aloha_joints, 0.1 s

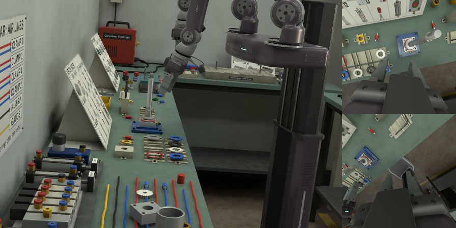R joints 21 11 29 131 0 10 20, 281 -274 273, 0 0 -100, -66 -75 0, 40. L joints -34 37 34 101 -1 -13 1, 401 -40 179, 30 -20 -93, -54 -84 1, 58. Torso joints 929. Base. Camera 929 1860 543, -27 -93 -22, -96 26 9
[-0.589, 0.638, 0.585, 1.771, -0.010, -0.219, 0.025, 0.62, 0.367, 0.183, 0.510, 2.283, 0.003, 0.167, 0.350, 0.42, 0.929, 0.000, 0.000, 0.000]

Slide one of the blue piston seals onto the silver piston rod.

[-0.542, 0.704, 0.736, 1.784, 0.008, -0.586, 0.003, 0.64, 0.367, 0.190, 0.510, 2.282, 0.001, 0.161, 0.353, 0.42, 0.930, 0.000, 0.000, 0.000]
